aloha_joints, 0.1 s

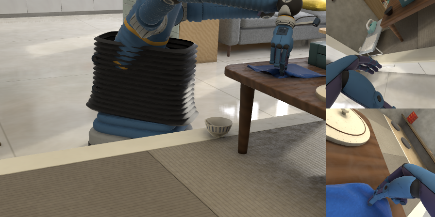R joints -17 128 28 53 91 -82 86, 853 -882 350, 1 5 -100, -10 -99 -5, 0, tips 16 24 145, 15 43 143, 6 36 80, -9 31 71. L joints 121 22 -59 114 63 -116 76, 703 -28 426, 0 0 -100, -100 0 0, 116, tips 15 27 139, 23 -111 142, 6 -111 142, -10 -112 137. Torso joints 10. Camera 993 -2520 749, -31 90 -32, 94 33 2
[2.114, 0.376, -1.022, 1.983, 1.095, -2.018, 1.333, 1.00, 0.015, 0.027, 0.139, 0.023, -0.111, 0.142, 0.006, -0.111, 0.142, -0.010, -0.112, 0.137, -0.290, 2.237, 0.490, 0.933, 1.582, -1.425, 1.501, 0.00, 0.016, 0.024, 0.145, 0.015, 0.043, 0.143, 0.006, 0.036, 0.080, -0.009, 0.031, 0.071, 0.010]

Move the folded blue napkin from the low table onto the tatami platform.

[2.114, 0.377, -1.021, 1.985, 1.095, -2.019, 1.334, 1.00, 0.015, 0.027, 0.139, 0.023, -0.111, 0.142, 0.006, -0.111, 0.142, -0.010, -0.112, 0.137, -0.173, 2.210, 0.451, 1.045, 1.488, -1.406, 1.581, 0.01, 0.015, 0.029, 0.145, 0.015, 0.041, 0.142, 0.007, 0.034, 0.080, -0.009, 0.031, 0.071, 0.010]
